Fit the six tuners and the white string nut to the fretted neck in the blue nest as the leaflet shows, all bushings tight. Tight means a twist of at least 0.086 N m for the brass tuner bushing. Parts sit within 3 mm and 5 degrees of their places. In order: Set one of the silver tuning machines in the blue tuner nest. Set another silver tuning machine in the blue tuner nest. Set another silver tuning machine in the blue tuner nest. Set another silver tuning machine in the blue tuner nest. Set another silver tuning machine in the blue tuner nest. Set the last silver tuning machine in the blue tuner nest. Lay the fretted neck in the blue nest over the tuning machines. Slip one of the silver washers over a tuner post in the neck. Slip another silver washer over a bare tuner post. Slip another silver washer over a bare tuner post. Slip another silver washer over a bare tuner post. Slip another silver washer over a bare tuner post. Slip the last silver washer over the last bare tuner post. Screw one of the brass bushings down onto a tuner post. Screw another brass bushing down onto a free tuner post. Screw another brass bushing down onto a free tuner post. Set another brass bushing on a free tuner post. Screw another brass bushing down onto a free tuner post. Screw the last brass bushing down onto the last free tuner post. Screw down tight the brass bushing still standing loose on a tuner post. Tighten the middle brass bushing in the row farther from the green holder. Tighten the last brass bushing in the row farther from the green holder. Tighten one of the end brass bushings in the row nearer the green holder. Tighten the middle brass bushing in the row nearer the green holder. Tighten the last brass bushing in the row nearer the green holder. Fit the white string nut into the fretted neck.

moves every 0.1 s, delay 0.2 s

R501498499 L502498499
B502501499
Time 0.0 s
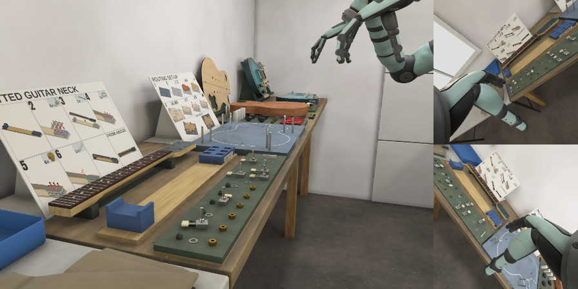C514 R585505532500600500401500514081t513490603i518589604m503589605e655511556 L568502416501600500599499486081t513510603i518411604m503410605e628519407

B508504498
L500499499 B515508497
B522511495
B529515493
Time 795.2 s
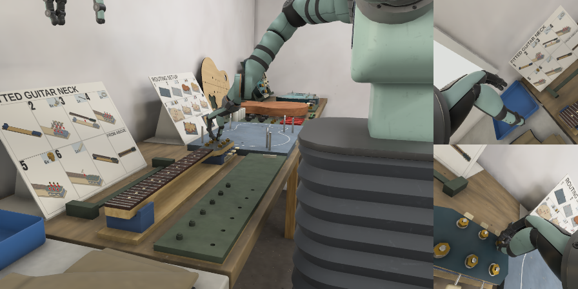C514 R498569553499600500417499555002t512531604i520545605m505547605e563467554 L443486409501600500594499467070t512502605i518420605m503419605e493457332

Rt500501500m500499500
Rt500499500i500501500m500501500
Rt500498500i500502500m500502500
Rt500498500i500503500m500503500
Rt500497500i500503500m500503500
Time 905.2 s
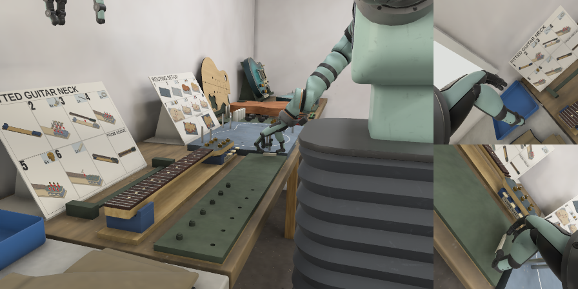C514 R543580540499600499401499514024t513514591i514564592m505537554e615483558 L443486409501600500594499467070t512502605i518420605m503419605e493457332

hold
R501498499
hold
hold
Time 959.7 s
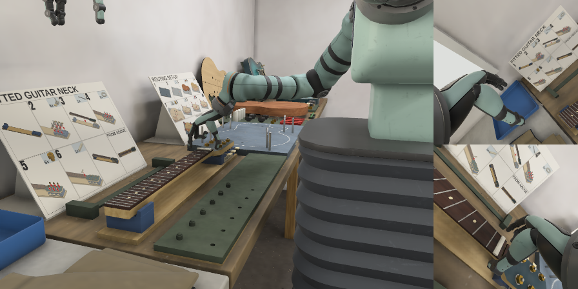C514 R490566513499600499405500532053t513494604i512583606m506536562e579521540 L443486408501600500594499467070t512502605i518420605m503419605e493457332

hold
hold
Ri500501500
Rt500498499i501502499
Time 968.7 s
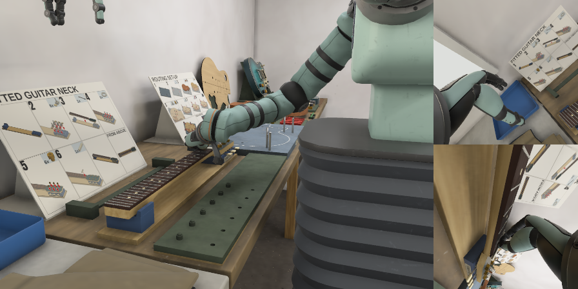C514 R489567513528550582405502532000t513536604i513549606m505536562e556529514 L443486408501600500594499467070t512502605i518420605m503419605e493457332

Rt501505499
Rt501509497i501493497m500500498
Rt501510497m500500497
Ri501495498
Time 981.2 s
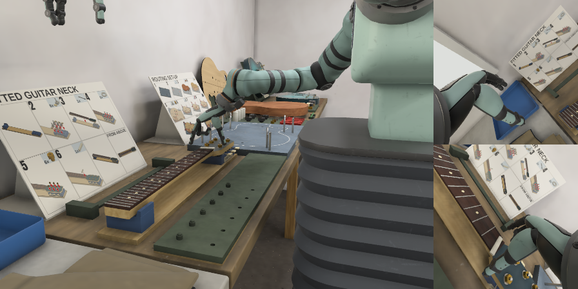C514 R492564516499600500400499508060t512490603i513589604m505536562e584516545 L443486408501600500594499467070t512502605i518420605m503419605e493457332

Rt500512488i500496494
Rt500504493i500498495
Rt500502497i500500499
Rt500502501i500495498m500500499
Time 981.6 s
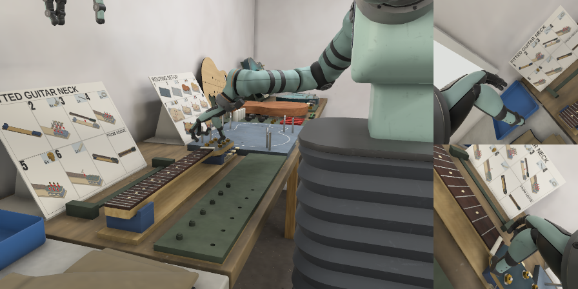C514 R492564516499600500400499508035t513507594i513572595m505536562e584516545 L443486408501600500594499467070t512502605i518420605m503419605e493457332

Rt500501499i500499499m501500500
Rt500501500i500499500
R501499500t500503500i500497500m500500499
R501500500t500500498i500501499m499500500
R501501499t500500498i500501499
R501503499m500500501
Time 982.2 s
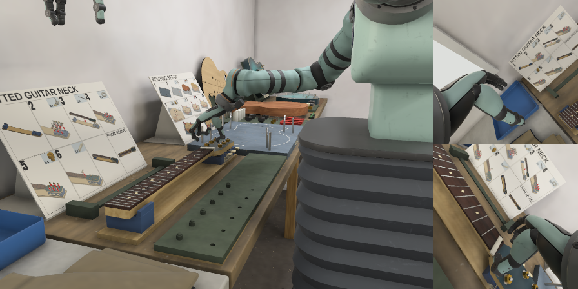C514 R492565517499600500400499508030t513509594i513568593m505536562e584516545 L443486408501600500594499467070t512502605i518420605m503419605e493457332

R501504500
R501504500
R501505500
R501503500
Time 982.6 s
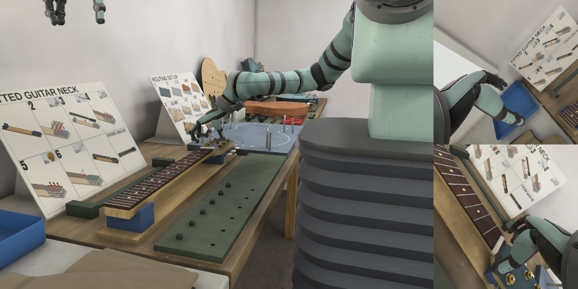C514 R492566516499600499400499508032t513509592i513570592m505536562e584517545 L443486408501600500594499467070t512502605i518420605m503419605e493457332

R501500500
hold
hold
R501499500
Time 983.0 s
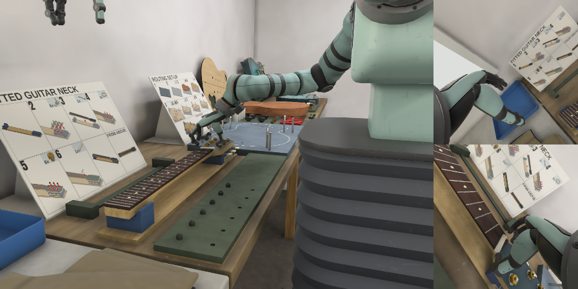C514 R492568517499600500400499508032t513509591i513570592m505536563e584517544 L443486408501600500594499467070t512502605i518420605m503419605e493457332

R501500500500500501500
R501501499
R501501499500500502500
R502501500
R502501500500500502500
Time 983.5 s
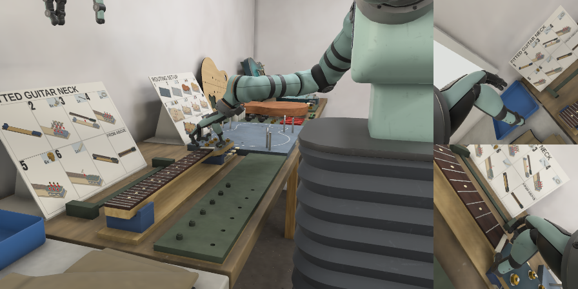C514 R492569516498600500400498508032t513509591i513570592m505536563e585518544 L443486408501600500594499467070t512502605i518420605m503419605e493457332

R501501500
hold
R501500499
hold
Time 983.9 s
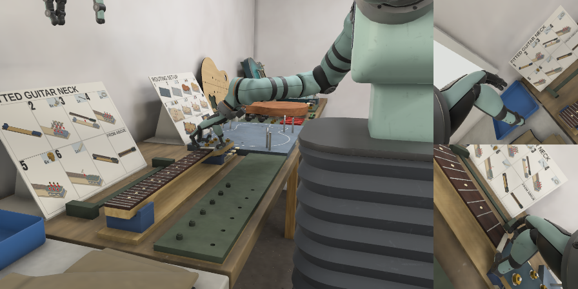C514 R492570517496600500400496508032t513509591i513570592m505536563e586519544 L443486408501600500594499467070t512502605i518420605m503419605e493457332

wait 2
Rt501505499i501495500
hold
Rt500504499
Rt500505500i500495500
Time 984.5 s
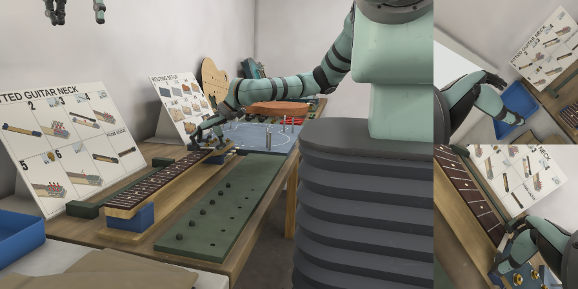C514 R492570516496600500400496508029t513511591i513568592m505536563e586519544 L443486408501600500594499467070t512502605i518420605m503419605e493457332

Rt500504500i500495500
Rt500501500i500498499
Rt500503499i500496498m500500498
Ri501497498m500500497
Rt500504499i500496499
R500500500m500500497
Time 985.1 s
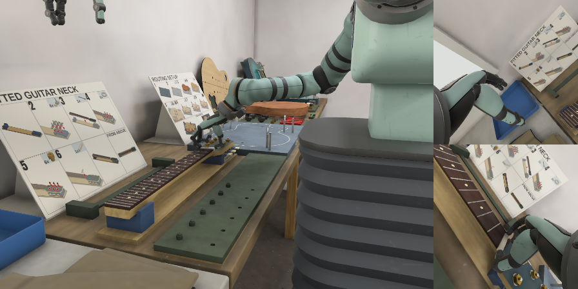C514 R492570516496600500400496508024t513514591i513564591m505536560e586519544 L443486408501600500594499467070t512502605i518420605m503419605e493457332

Rm500500497
R501500500
Rm500500497
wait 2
R501498500500501500500m500501498
R500497499500503499500
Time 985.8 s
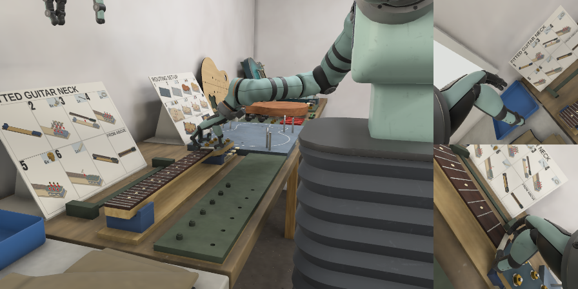C514 R492570516496600500400496508024t513514591i513564591m505536556e586519544 L443486408501600500594499467070t512502605i518420605m503419605e493457332

R499496499500507498500e492502498
R498496498500511498500e491504495
R497498498500513499500
R497498498500512500500
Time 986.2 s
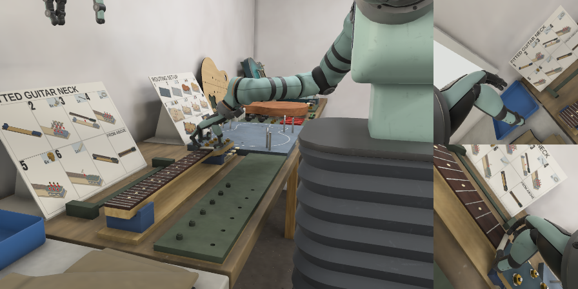C514 R492569516498600500401498516024t513514591i513564592m505537554e583520542 L443487409501600500594499467070t512502605i518420605m503419605e493457332

R499500499500508500500
R500501499500505500500
R501501500
R501501500
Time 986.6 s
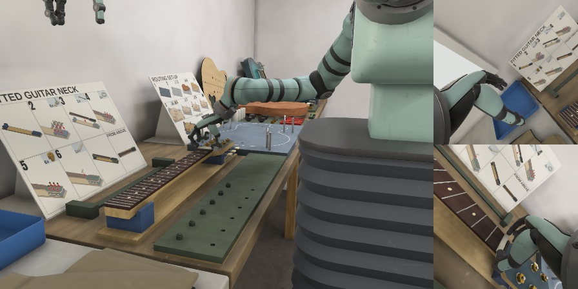C514 R490569516498600499405499531024t513514591i513564591m505537554e582523539 L443486408501600500594499467070t512502605i518420605m503419605e493457332

R501501500
hold
hold
Rt501505499i501494499
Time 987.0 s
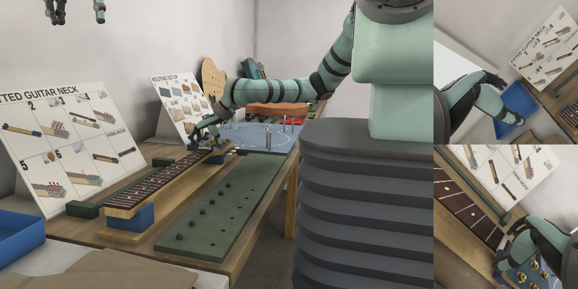C514 R490570516498600500405498532024t513514591i513564591m505537554e582523539 L443486408501600500594499467070t512502605i518420605m503419605e493457332

Rt501506499m500500499
hold
Rt500506499
Rt500503499i500497499
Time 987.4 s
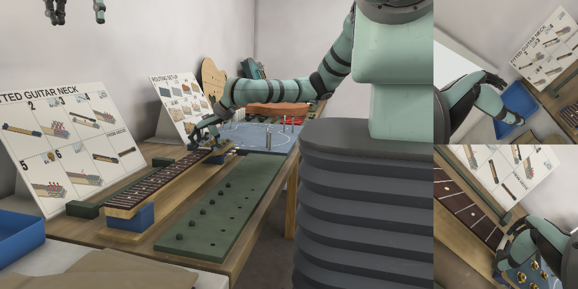C514 R490570516498600500405498532024t514514591i514564591m505537553e582523539 L443486408501600500594499467070t512502605i518420605m503419605e493457332

Rt499500500i499500500m500500501
R500500498t500499500i500501500
R500499497t500498500i500502500
R500499496t500499500i500501500
R499498495t500498500i500501500
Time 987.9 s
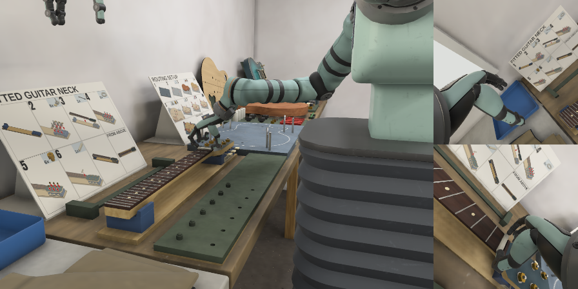C514 R490570515498600500405499532025t513514590i513564591m505537554e581523538 L443486408501600500594499467070t512502605i518420605m503419605e493457332

R499497495t500501500i500499500m500499508
R500497496t500503500i500497500m500499507
R500498497t500502500i500499500m500500507
hold
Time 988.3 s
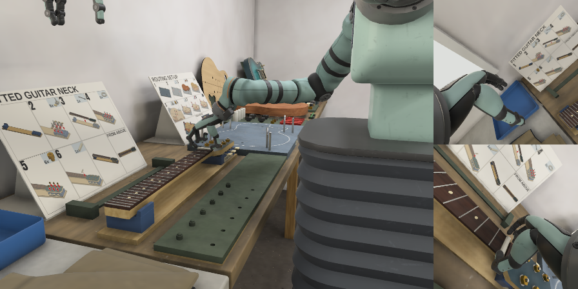C514 R489569513499600500405499532026t513512591i513565591m505536558e580524537 L443486408501600500594499467070t512502605i518420605m503419605e493457332

Ri500501500
Rt500501500i500497500
Rt500503500i500496500
Ri500498500
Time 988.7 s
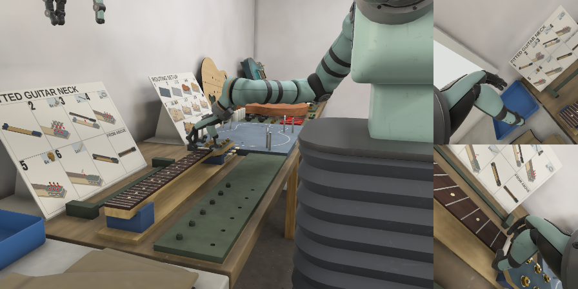C514 R489569513499600500405499532023t513514591i513564591m505537562e580524537 L443486408501600500594499467070t512502605i518420605m503419605e493457332

Ri500498500m500500499
Rt501500500m500499500
Rt500499500
Rt500502499i500496499m500500499
Rt500504500i500497500m500501500
R502499500i500500501
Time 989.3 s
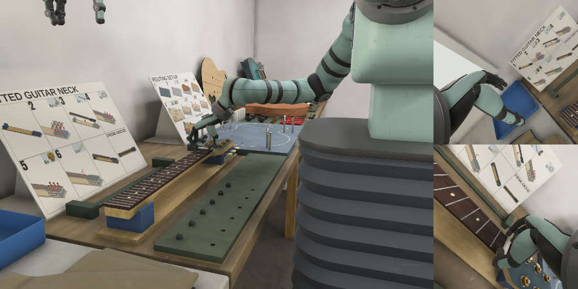C514 R489569513499600500405499532019t514517590i514559591m505536562e580524537 L443486408501600500594499467070t512502605i518420605m503419605e493457332

Rt500502500i500499500
R501499500i500499500m500500501
Rm500499500
Rt501502499i501496499m500499498
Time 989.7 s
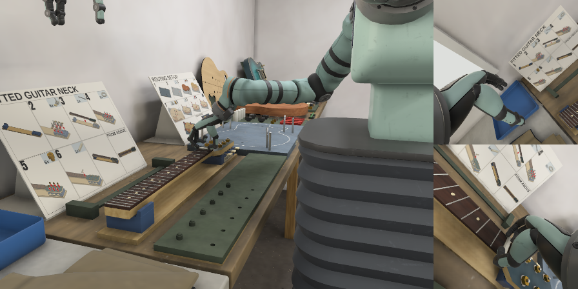C514 R489570513499600500405499532014t514520590i514557591m505537562e580524537 L443486408501600500594499467070t512502605i518420605m503419605e493457332

R501499500t501500500i500499500m500499500
R501500500t500503500i500498500m500500499
Rt500501501i500502501m500500501
hold
R501499500
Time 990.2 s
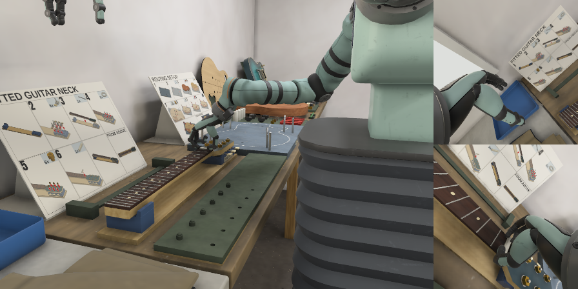C514 R489570513499600500405499532011t514522590i515556591m505536562e580524537 L443486408501600500594499467070t512502605i518420605m503419605e493457332

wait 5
R501499501
R501499502
R502499502
hold
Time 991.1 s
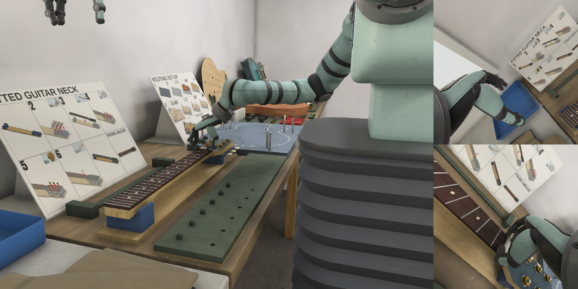C514 R489570513499600500405499532012t514522591i515557592m505536562e580524537 L443486408501600500594499467070t512502605i518420605m503419605e493457332

R502498502
hold
R502499501
hold
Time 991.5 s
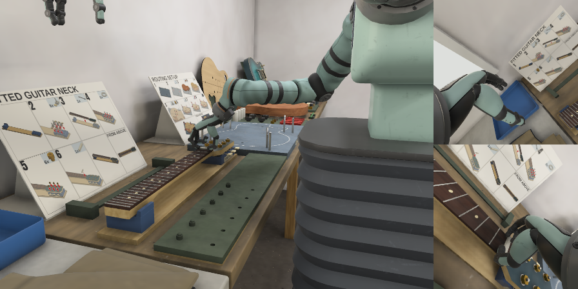C514 R490570514498600500405499532012t514522591i515557592m505536562e581524538 L443486408501600500594499467070t512502605i518420605m503419605e493457332

hold
R501498501
hold
hold
hold
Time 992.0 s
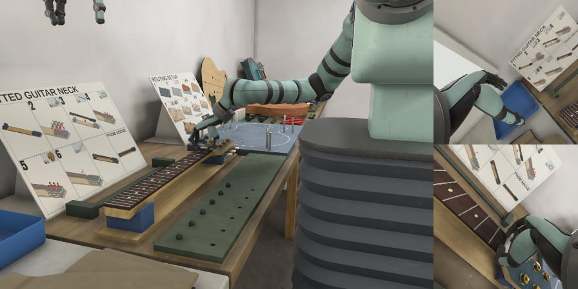C514 R490570515499600500405499532012t514522591i515557592m505536562e581524538 L443486408501600500594499467070t512502605i518420605m503419605e493457332

hold
hold
R501499499500501500500
R501499500
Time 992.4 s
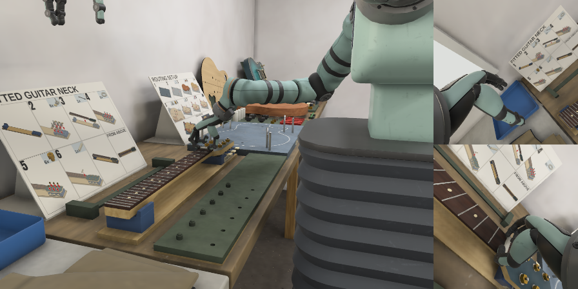C514 R490570515499600500405499532012t514522591i515557592m505536562e581524538 L443486408501600500594499467070t512502605i518420605m503419605e493457332

R501499500500502500500
R501498500
R501498501500501500500
hold
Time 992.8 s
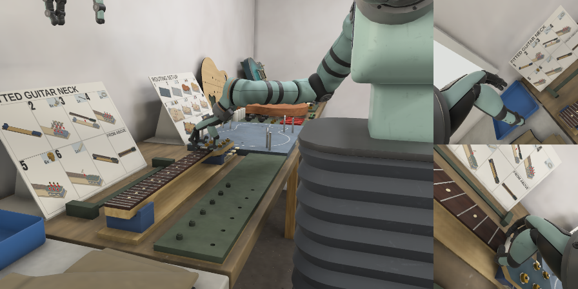C514 R490570515499600500406499534012t514522591i515557592m505536562e581524537 L443486408501600500594499467070t512502605i518420605m503419605e493457332

hold
R502499500
hold
R501499501
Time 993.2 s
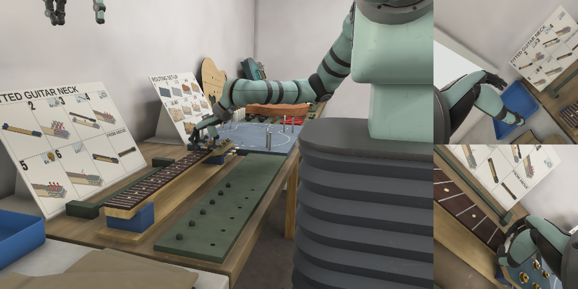C514 R490570515499600500406499534012t514522591i515557592m505536562e581524537 L443486408501600500594499467070t512502605i518420605m503419605e493457332

hold
hold
hold
R501497499
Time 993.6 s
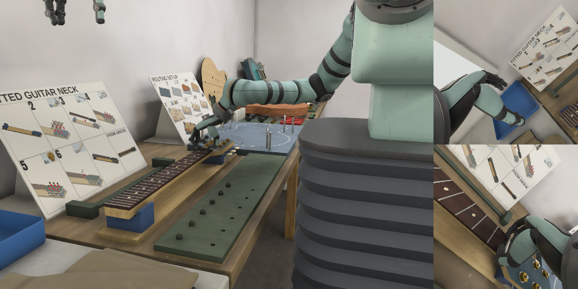C514 R490570515499600500406499534012t514522591i515557592m505536562e581524538 L443486408501600500594499467070t512502605i518420605m503419605e493457332

R501496499
R501495499
R501493499500499500500i500499500
R501493500500496500500
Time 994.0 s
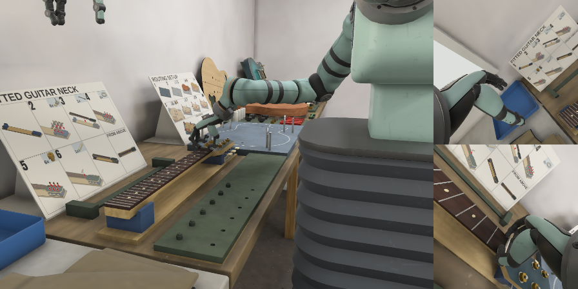C514 R490569515499600500406499534012t514522591i515557592m505536562e581524538 L443486408501600500594499467070t512502605i518420605m503419605e493457332

R501494500500492500500
R501496500499488501500
R501497500499486501500
R501498501499484500500t500501500i500499500
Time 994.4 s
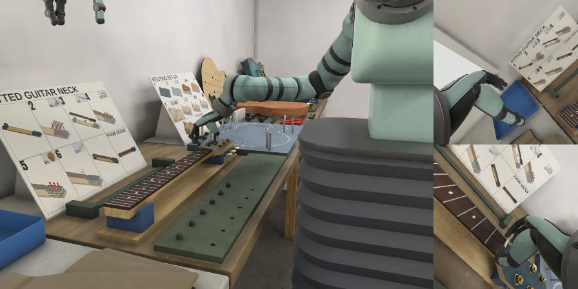C514 R490567515498600499403499523011t514522591i515556592m505536562e582521541 L443486408501600500594499467070t512502605i518420605m503419605e493457332

R501498502498483500500
R502498501498482501500t500503499i500497499
R502499501498482501500t500502500i500499500
R501498501499483501500t500502499i500498499
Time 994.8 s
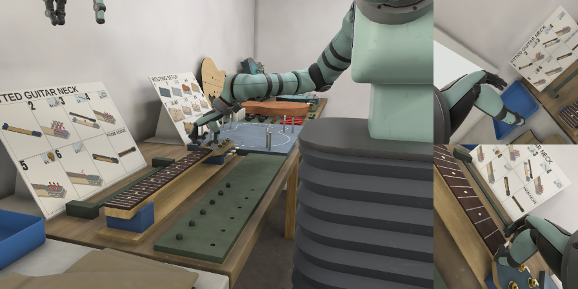C514 R490567515498600497400498497010t514523591i515555592m505536562e582515546 L443486408501600500594499467070t512502605i518420605m503419605e493457332

R502499501499483501500t500501500i500499500
R502498501498482502500
R501498501498482502500t500502499i500496499m500500498
R501498501499483501500t500499500i500499500m500501500
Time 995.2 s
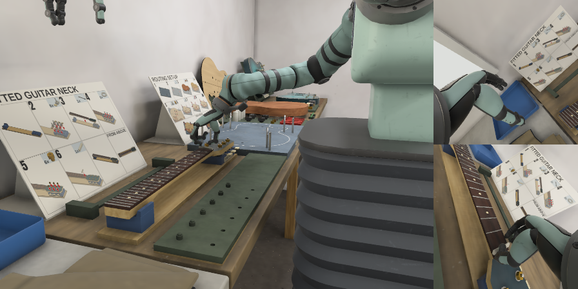C514 R490567515498600495405496470007t514525590i515554591m505536562e582509549 L443486409501600500594499467070t512502605i518420605m503419605e493457332

R502499501499483501500t500502499i500498499m500500499
R501498501499482502500t500499501i500500501m500500501
R501498501499482502500t500502500i500498500m500500499
R501499501499483502500t500499501i500500501m500500501
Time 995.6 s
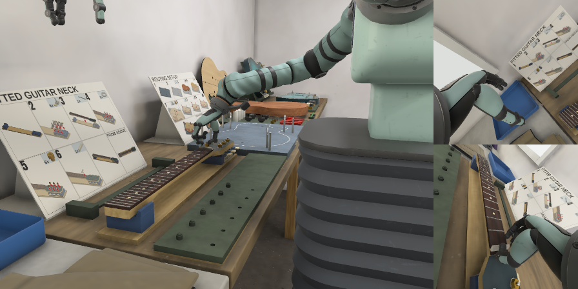C514 R491567516497600492416493446005t514526590i515552591m505536561e579506551 L443486409501600500594499467070t512502605i518420605m503419605e493457332

R501499501499482502500t500503499i500497499m500501500
R501499500499482502500t500501500i500501500m500500501
R501499500499483502500t500499500m500500501
R501499500499483502500t500500501
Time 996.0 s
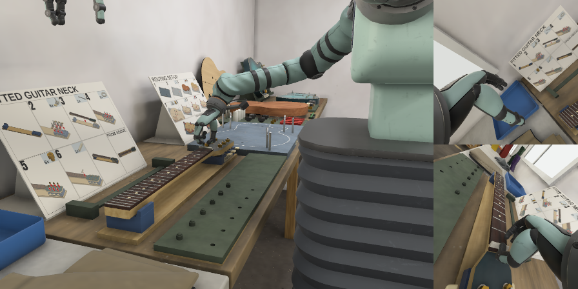C514 R491567516496599490434490426003t514528590i515550591m505537561e576508549 L443486409501600500594499467070t512502605i518420605m503419605e493457332

R501498501500483503500t500499500
R501499500500483503500t500501500
R501500500499485502500
R501500500499489501500i500499500
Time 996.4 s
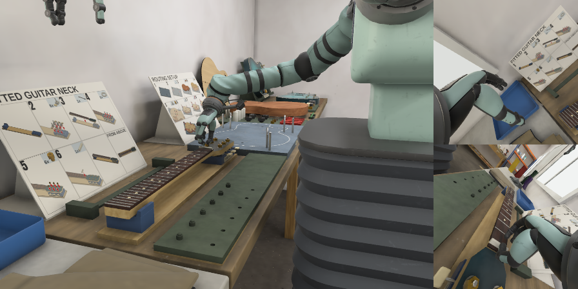C514 R491567516495599488456487411005t514527590i515552591m505536562e572509546 L443486409501600500594499467070t512502605i518420605m503419605e493457332

R501500500500493501500
R501500500501496501500
R501499500501498500500
hold
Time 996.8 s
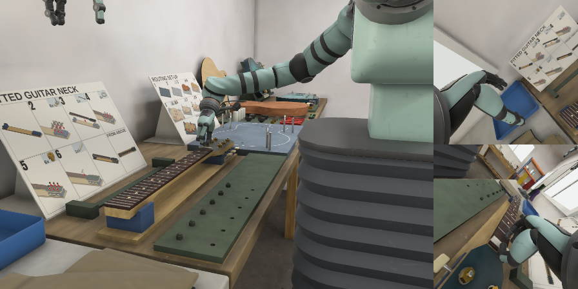C514 R491568516495599486468485406004t514528590i515551591m505536562e569510545 L443486409501600500594499467070t512502605i518420605m503419605e493457332

hold
R501499500
hold
R501500500
R500501500
R500502500
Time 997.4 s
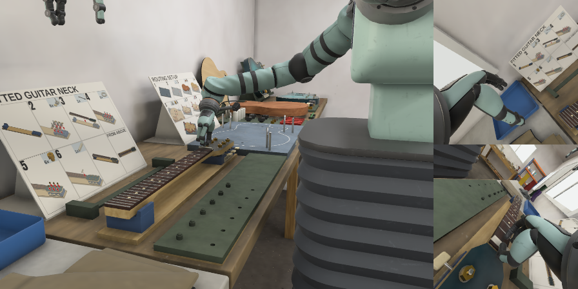C514 R491568516496599486469486406004t514528590i515551591m505536562e568510545 L443486409501600500594499467070t512502605i518420605m503419605e493457332

R501502500
R501501499
R501501499
hold
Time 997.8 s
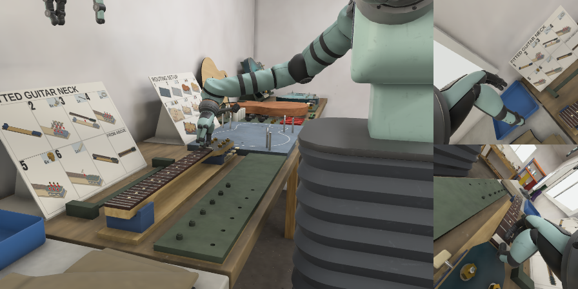C514 R491570517496599486469486406004t514528590i515551591m505536562e568510544 L443486409501600500594499467070t512502605i518420605m503419605e493457332

R501500500
hold
hold
hold
